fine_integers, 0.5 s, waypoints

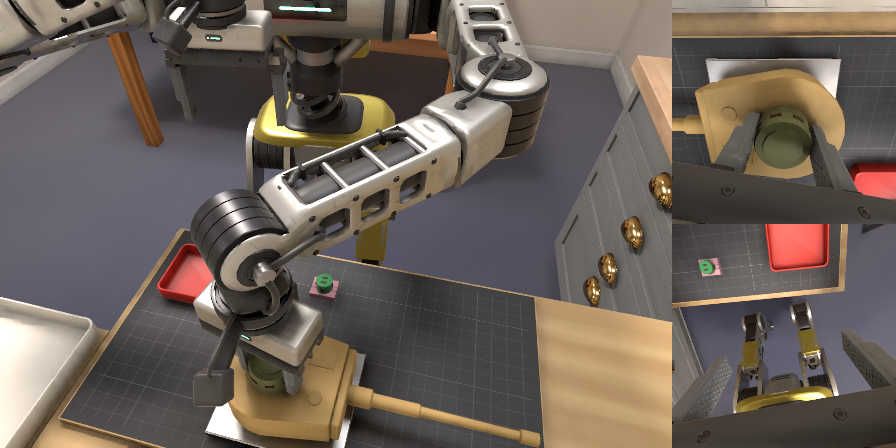R 271 -69 237, 0 0 -100, 0 -100 0, 110. L 545 21 93, 0 0 -100, -36 -93 0, 49. Base. Camera 765 119 555, -69 -8 -72, -11 99 0
27072,-6937,23693,-31415,-24,19,11000,54521,2120,9252,-30855,5728,-43,4853,0,0,0

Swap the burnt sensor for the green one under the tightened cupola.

26998,-6957,23753,-31408,-22,-4,11000,54523,2118,9352,-30950,5651,-36,4253,16,0,2
